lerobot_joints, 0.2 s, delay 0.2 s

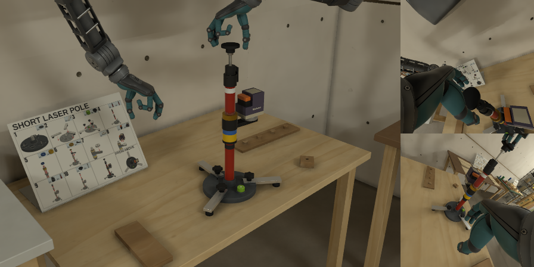R joints -26 96 -76 122 -100 -34 129, 29 -356 294, 0 0 -100, 62 78 0, 57, tips 15 11 124, 24 82 125, 7 83 125, -10 40 66. L joints 56 6 -84 112 89 -80 -53, 174 -129 503, -2 -2 -100, 90 45 -2, 80, tips 15 1 124, 24 -94 125, 7 -94 125, -10 -41 66. Torso joints 635. Base. Camera 1109 -988 805, -71 56 -42, 63 78 -2
{"right_j1.pos": -26.4, "right_j2.pos": 96.1, "right_j3.pos": -75.8, "right_j4.pos": 122.1, "right_j5.pos": -100.4, "right_j6.pos": -33.7, "right_j7.pos": 129.0, "right_grip.pos": 59, "right_thumb_x.pos": 14.6, "right_thumb_y.pos": 11.0, "right_thumb_z.pos": 124.1, "right_index_x.pos": 23.5, "right_index_y.pos": 82.4, "right_index_z.pos": 125.0, "right_middle_x.pos": 6.6, "right_middle_y.pos": 82.6, "right_middle_z.pos": 125.3, "right_ring_x.pos": -9.8, "right_ring_y.pos": 40.1, "right_ring_z.pos": 65.9, "left_j1.pos": 55.7, "left_j2.pos": 6.1, "left_j3.pos": -83.7, "left_j4.pos": 111.9, "left_j5.pos": 88.5, "left_j6.pos": -79.7, "left_j7.pos": -52.9, "left_grip.pos": 83, "left_thumb_x.pos": 14.9, "left_thumb_y.pos": 0.5, "left_thumb_z.pos": 124.3, "left_index_x.pos": 23.9, "left_index_y.pos": -94.1, "left_index_z.pos": 125.3, "left_middle_x.pos": 6.7, "left_middle_y.pos": -94.4, "left_middle_z.pos": 124.9, "left_ring_x.pos": -9.7, "left_ring_y.pos": -40.6, "left_ring_z.pos": 65.5, "t1.pos": 635.4, "forward.pos": 0.0, "left.pos": 0.0, "turn_left.pos": 0.0}

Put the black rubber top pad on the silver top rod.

{"right_j1.pos": -26.4, "right_j2.pos": 96.1, "right_j3.pos": -75.8, "right_j4.pos": 122.1, "right_j5.pos": -100.3, "right_j6.pos": -33.7, "right_j7.pos": 128.9, "right_grip.pos": 59, "right_thumb_x.pos": 14.4, "right_thumb_y.pos": 10.4, "right_thumb_z.pos": 124.1, "right_index_x.pos": 23.5, "right_index_y.pos": 82.5, "right_index_z.pos": 125.0, "right_middle_x.pos": 6.6, "right_middle_y.pos": 82.6, "right_middle_z.pos": 125.3, "right_ring_x.pos": -9.8, "right_ring_y.pos": 40.4, "right_ring_z.pos": 65.7, "left_j1.pos": 59.2, "left_j2.pos": 9.1, "left_j3.pos": -78.6, "left_j4.pos": 118.5, "left_j5.pos": 93.0, "left_j6.pos": -84.0, "left_j7.pos": -48.4, "left_grip.pos": 83, "left_thumb_x.pos": 14.7, "left_thumb_y.pos": 0.5, "left_thumb_z.pos": 124.2, "left_index_x.pos": 23.8, "left_index_y.pos": -94.8, "left_index_z.pos": 125.9, "left_middle_x.pos": 6.6, "left_middle_y.pos": -94.5, "left_middle_z.pos": 124.9, "left_ring_x.pos": -9.8, "left_ring_y.pos": -40.9, "left_ring_z.pos": 65.3, "t1.pos": 635.3, "forward.pos": 0.0, "left.pos": -0.2, "turn_left.pos": 0.0}
